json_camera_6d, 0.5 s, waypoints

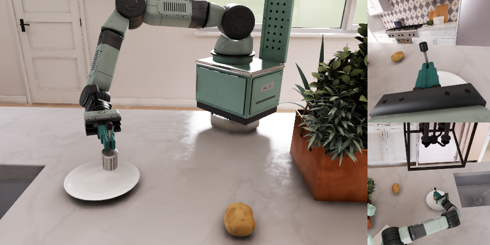R -191 53 822, 37 56 -74, -92 11 -38, 4. Camera 504, 1 -92 -40
{"arm": {"position": [-0.191, 0.053, 0.822], "rotation": [0.127, -0.819, -0.559, -0.920, 0.114, -0.376], "gripper": 0.004}}

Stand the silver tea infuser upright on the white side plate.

{"arm": {"position": [-0.214, 0.066, 0.832], "rotation": [0.043, -0.874, -0.484, -0.964, 0.091, -0.249], "gripper": 0.000}}
